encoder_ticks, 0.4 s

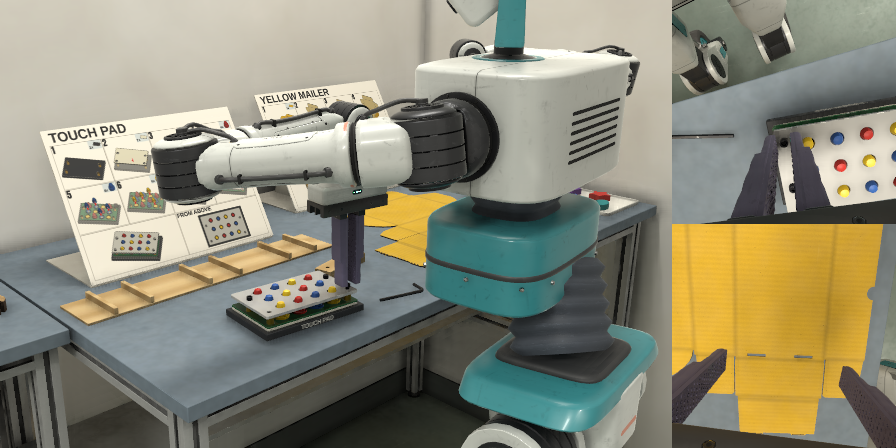R joints 102 82 -92 128 -83 97 -31, 332 -347 950, 0 0 -100, -97 23 0, 126. L joints 81 31 -86 131 84 -95 85, 291 87 881, 0 0 -100, 26 97 0, 15. Torso joints 334. Base. Camera -446 1027 1354, 60 -74 -30, -78 -63 0
3210,2986,999,3499,1108,3150,1695,126,2973,2403,1069,3543,3005,971,3011,15,334,0,0,2048

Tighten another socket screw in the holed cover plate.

3207,2987,997,3500,1105,3146,1695,126,2949,2403,1082,3543,2990,958,3540,15,336,0,0,2048
